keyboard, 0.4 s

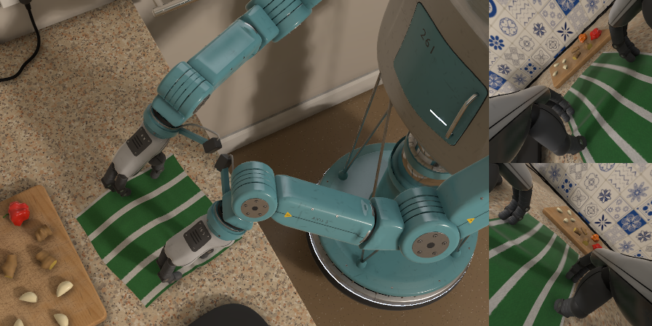R -132 1179 540, -1 100 0, -85 -1 -53, 43, tips 15 19 124, 21 76 125, 4 79 125. L -42 1179 394, -1 100 -1, 85 1 52, 42, tips 15 -19 124, 21 -80 125, 4 -74 125. Camera 2094, 4 90 44, 100 -4 0

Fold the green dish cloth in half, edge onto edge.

R> a6 r17 s4 q2 x11 thumb 0 6 -1 index 0 -5 0 middle 0 -3 0 L> a1 r18 q1 x11 thumb 0 -6 -1 index 0 6 0 middle 0 2 0
